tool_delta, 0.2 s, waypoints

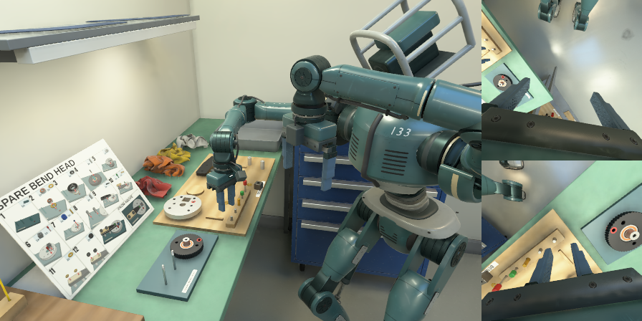R -66 566 879, -1 100 -1, -65 -1 -76, 33. L 126 335 633, 0 100 0, 53 0 -85, 110. Base. Camera 662, -2 43 90, 100 4 0

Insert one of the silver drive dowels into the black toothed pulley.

R502484524501500499491 L500500500
